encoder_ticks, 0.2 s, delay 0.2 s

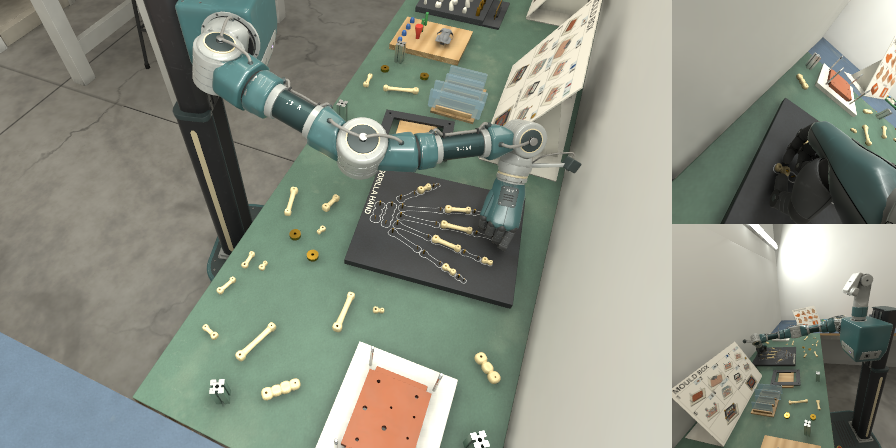R joints 75 24 -68 45 35 -105 115, 690 -315 24, 5 0 -100, -19 -98 -1, 7, tips 17 30 106, 18 61 107, 7 44 68, -10 41 60, -21 41 55. Torso joints 656. Base. Camera 439 -959 877, -10 59 -80, 99 16 -1
2903,2321,1277,2556,2442,851,3351,7,17,30,106,18,61,107,7,44,68,-10,41,60,-21,41,55,656,0,0,2048

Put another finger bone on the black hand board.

2847,2558,1282,2940,2488,846,3267,6,17,31,106,18,61,107,7,43,72,-10,41,63,-21,40,57,656,0,0,2048
